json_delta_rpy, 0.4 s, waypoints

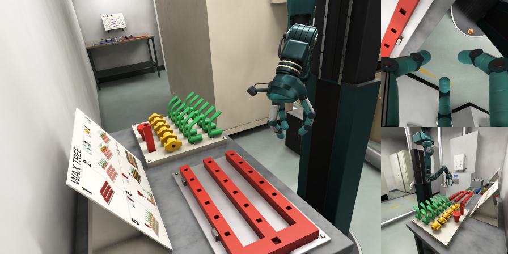R 250 174 1014, -7 10 -99, -98 -19 5, 47, tips 0 -32 152, 27 16 152, -27 16 152. Base. Camera 688 685 1369, -26 -86 -44, -93 34 -13

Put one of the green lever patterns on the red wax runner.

{"arm": {"position": {"x": 52.3, "y": -131.6, "z": -3.4}, "rotation": {"roll": -7.1, "pitch": 1.4, "yaw": -26.9}, "thumb": {"thumb_x": 0.0, "thumb_y": -0.6, "thumb_z": 0.3}, "index": {"index_x": 0.5, "index_y": -0.3, "index_z": 0.1}, "middle": {"middle_x": -0.5, "middle_y": -0.3, "middle_z": 0.1}}}
